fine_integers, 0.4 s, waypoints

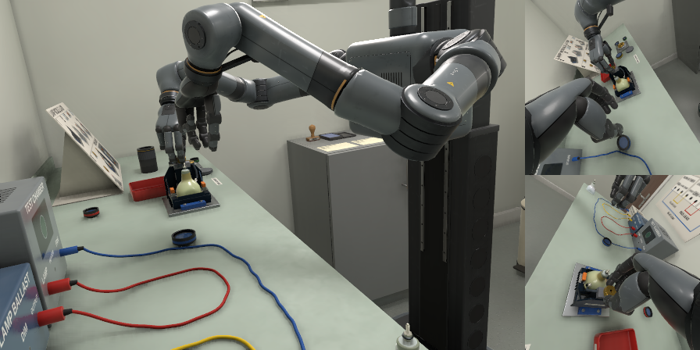R 584 -223 117, 0 -1 -100, 48 88 -1, 15, tips 16 30 123, 25 63 125, 6 61 124, -13 41 57. L 582 37 188, 0 0 -100, -17 99 0, 30, tips 17 -24 123, 26 -70 125, 6 -71 125, -13 -40 67. Base. Camera 795 788 322, -38 -89 -26, -90 42 -10
58364,-22345,11723,-7755,-30432,125,1532,1593,3034,12303,2499,6340,12476,560,6092,12389,-1342,4149,5741,58218,3677,18819,-2657,31293,68,3044,1652,-2356,12338,2565,-7039,12490,560,-7061,12461,-1309,-4010,6652,0,0,0

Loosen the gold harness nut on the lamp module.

58325,-22315,11728,5852,-30901,36,32,1961,5620,11306,2401,4671,11897,560,4908,11891,-1325,4135,5740,58181,3660,18780,-2655,31297,68,3069,1710,-2230,12379,2575,-7046,12491,560,-7062,12463,-1297,-3992,6661,-8,0,-5
